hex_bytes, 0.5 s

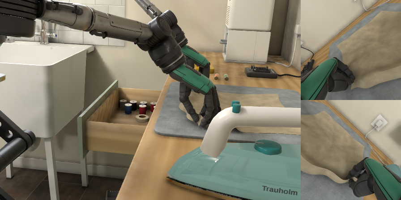R 116 277 732, 2 100 0, 100 -2 -6, 0, tips 11 48 119, 21 55 125, 4 65 123, -14 62 122, -28 61 109. L 148 277 986, 1 100 0, -100 1 6, 0, tips 14 -52 122, 19 -56 124, 4 -49 123, -12 -50 122, -28 -52 109. Camera 471, 1 31 95, 100 -3 0

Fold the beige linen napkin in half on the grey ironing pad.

8038057E88008007FFFFF8098297EE8057D47FC8007E17FB7F97E07FD7FE7DE8007FD7FD7F78008007FFFFF800812809800800800800800800800800800800800800
